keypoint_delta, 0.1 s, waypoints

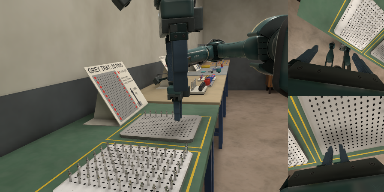R 111 246 814, 0 100 0, 36 0 93, 20. L 53 50 393, 0 100 0, 3 0 100, 110. Base. Camera 319, -1 19 98, 100 7 0

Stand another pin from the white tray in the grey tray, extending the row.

R498500423500500499501500499 L500500500 B500500500
